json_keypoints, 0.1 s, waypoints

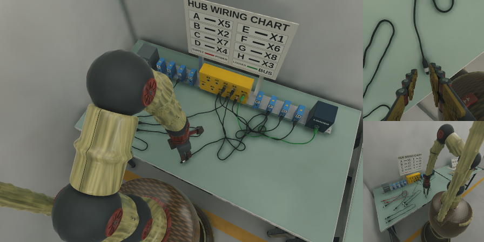R 351 24 931, 0 -1 -100, -64 -77 1, 28. Base. Camera 76 -202 1923, 37 27 -89, 44 -89 -9
{"arm": {"points": [351.6, 24.9, 1051.1, 366.4, 42.5, 930.9, 335.7, 5.6, 931.3]}, "base": [0.0, 0.0, 0.000]}

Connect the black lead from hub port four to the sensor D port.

{"arm": {"points": [321.7, 31.4, 1042.4, 331.9, 52.7, 922.4, 309.3, 10.5, 922.5]}, "base": [-0.2, 0.0, 0.000]}
